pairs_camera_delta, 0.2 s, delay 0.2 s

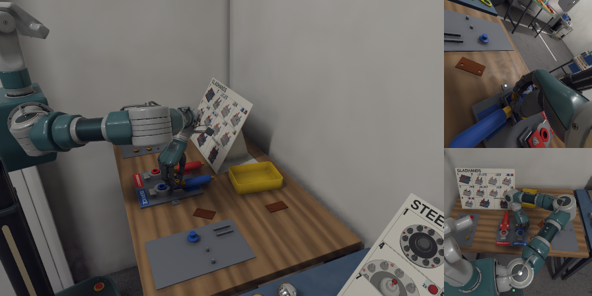R -156 111 1067, 1 89 45, -52 39 -76, 22, tips 15 28 124, 23 66 125, 6 65 125, -10 40 66, -21 39 60. Base. Camera 1530, -1 -89 -46

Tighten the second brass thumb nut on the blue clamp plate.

position x=+0 y=+0 z=+0 rotation rx=+0.3 ry=+3.0 rz=+1.1 grip=-7 thumb thumb_x=+0 thumb_y=+6 thumb_z=-1 index index_x=+0 index_y=-3 index_z=+0 middle middle_x=+0 middle_y=-5 middle_z=+0 ring ring_x=+0 ring_y=+0 ring_z=+0 little little_x=+1 little_y=+0 little_z=-1 | base forward=+0 left=+0 turn_left=+0.0
